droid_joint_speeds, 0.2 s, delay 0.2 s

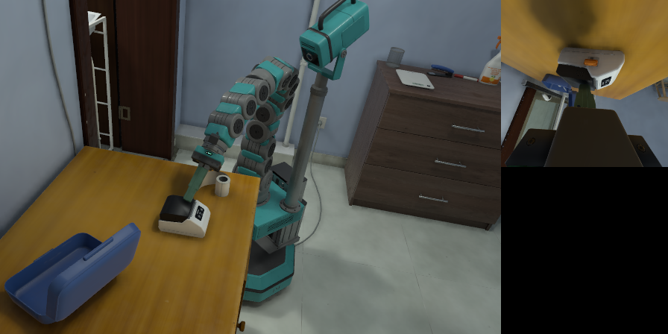R joints -24 -3 -7 27 27 10 154, 531 272 842, 70 36 -61, -54 83 -14, 0. Torso joints 215. Camera 1010 992 1539, -57 -60 -56, -78 61 14

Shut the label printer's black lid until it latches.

[0.14, -0.10, -0.02, -0.05, 0.00, 0.16, 0.02, 0.46, 0.000]
